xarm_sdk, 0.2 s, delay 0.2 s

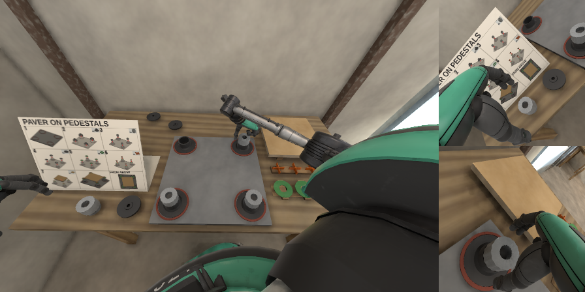R 491 -405 88, 0 0 -100, -15 -99 0, 84, tips 15 -3 124, 24 96 125, 6 96 125, -10 40 66, -22 39 59. L 403 297 229, 0 0 -100, -72 69 0, 84, tips 15 2 124, 23 -96 126, 6 -96 125, -10 -40 66, -21 -39 59. Base. Head -28 45. Camera 99 -38 585, 58 -33 -74, -47 -88 3
right.set_servo_cartesian([490.7, -404.9, 87.7, -179.8, 0.1, -8.5])
right.set_gripper_position(746)
right.move_thumb(14.7, -3.0, 124.1)
right.move_index(24.0, 96.1, 125.0)
right.move_middle(6.4, 96.4, 124.9)
right.move_ring(-9.7, 40.4, 66.0)
right.move_little(-21.5, 39.0, 59.0)
left.set_servo_cartesian([402.6, 297.3, 229.2, -179.8, -0.1, -133.9])
left.set_gripper_position(740)
left.move_thumb(15.3, 2.4, 124.5)
left.move_index(23.4, -96.0, 125.5)
left.move_middle(6.0, -96.4, 125.1)
left.move_ring(-9.8, -39.8, 66.0)
left.move_little(-21.2, -39.0, 59.2)
base.move(0.0, 0.0, 0.0)
head.move(-27.9, 45.0)

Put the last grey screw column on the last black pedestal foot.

right.set_servo_cartesian([486.4, -401.8, 132.9, -180.2, 0.1, -2.8])
right.set_gripper_position(750)
right.move_thumb(14.6, -2.8, 124.1)
right.move_index(23.9, 96.3, 124.9)
right.move_middle(6.3, 97.0, 124.8)
right.move_ring(-9.8, 40.6, 65.3)
right.move_little(-21.3, 39.1, 58.7)
left.set_servo_cartesian([409.3, 296.1, 220.9, -179.8, -0.2, -131.1])
left.set_gripper_position(744)
left.move_thumb(15.4, 2.8, 124.4)
left.move_index(23.3, -95.9, 125.5)
left.move_middle(6.1, -96.6, 125.1)
left.move_ring(-9.8, -39.8, 66.1)
left.move_little(-21.0, -39.0, 59.3)
base.move(-0.1, 0.0, 0.0)
